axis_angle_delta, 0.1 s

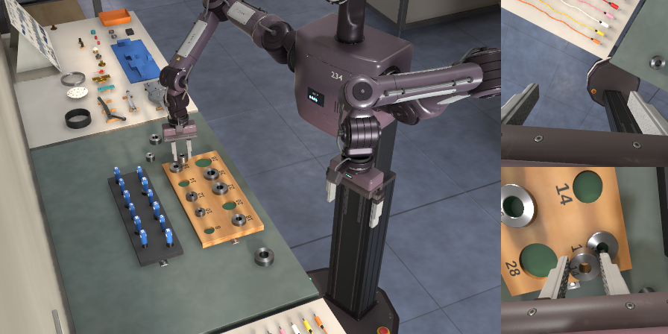R 290 -478 47, 7 10 -99, 86 -52 0, 37. L 428 321 401, 0 0 -100, 0 -100 0, 110. Base. Camera 1320 921 1350, -55 -56 -62, -71 70 -1

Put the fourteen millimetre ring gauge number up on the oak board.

right position: 3.2 3.9 0.0; rotation: 0.86 -0.44 0.27 1.9; gripper: 2.7
left position: 0.0 0.0 0.0; rotation: -0.97 -0.22 0.02 0.1
base: 0.0 0.0 0.0
